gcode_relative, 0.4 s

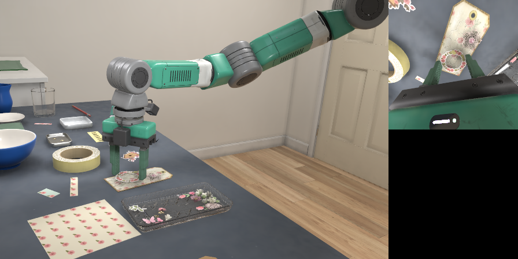R 625 -83 24, 0 0 -100, -65 76 0, 58. Base. Camera 922 644 378, -52 -80 -30, -85 53 6

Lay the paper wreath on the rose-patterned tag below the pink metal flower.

G91 G1 X0.2 Y-1.1 Z-8.3 A0.0 B0.0 C0.0 S56.0
